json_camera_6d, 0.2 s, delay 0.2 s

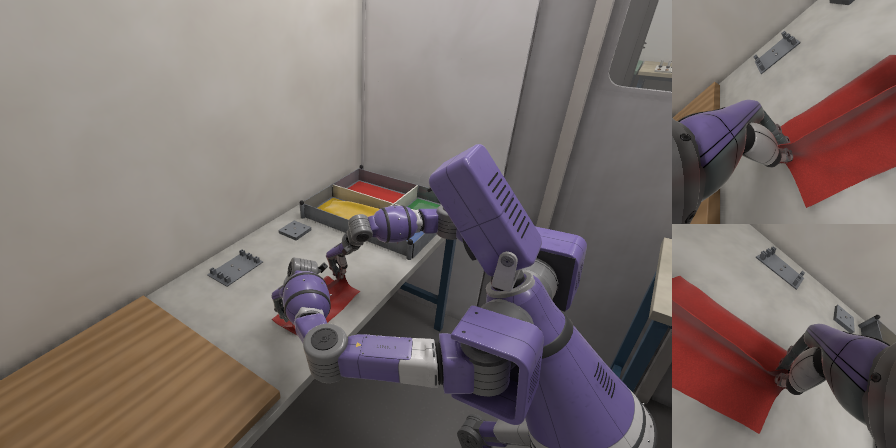R 13 177 1437, 14 89 43, -78 -16 60, 0, tips 16 41 123, 21 53 126, 4 51 124, -12 47 122. L -134 277 1279, 15 89 43, 78 17 -61, 0, tips 15 -40 125, 22 -51 126, 3 -48 126, -12 -47 122. Base. Camera 1760, -2 -85 -52
{"right": {"position": [0.013, 0.177, 1.437], "rotation": [-0.603, 0.427, -0.674, -0.784, -0.164, 0.598], "gripper": 0.000, "thumb": [0.016, 0.041, 0.123], "index": [0.021, 0.053, 0.126], "middle": [0.004, 0.051, 0.124], "ring": [-0.012, 0.047, 0.122]}, "left": {"position": [-0.134, 0.277, 1.279], "rotation": [0.611, -0.427, 0.666, 0.777, 0.166, -0.607], "gripper": 0.000, "thumb": [0.015, -0.040, 0.125], "index": [0.022, -0.051, 0.126], "middle": [0.003, -0.048, 0.126], "ring": [-0.012, -0.047, 0.122]}, "base": [0.000, 0.000, 0.000]}

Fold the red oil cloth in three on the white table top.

{"right": {"position": [-0.002, 0.179, 1.452], "rotation": [-0.629, 0.416, -0.656, -0.747, -0.089, 0.659], "gripper": 0.000, "thumb": [0.017, 0.057, 0.116], "index": [0.020, 0.041, 0.120], "middle": [0.004, 0.048, 0.122], "ring": [-0.012, 0.047, 0.122]}, "left": {"position": [-0.148, 0.280, 1.294], "rotation": [0.586, -0.434, 0.684, 0.779, 0.071, -0.623], "gripper": 0.000, "thumb": [0.017, -0.063, 0.116], "index": [0.020, -0.037, 0.120], "middle": [0.005, -0.040, 0.122], "ring": [-0.012, -0.048, 0.122]}, "base": [0.000, 0.000, 0.000]}
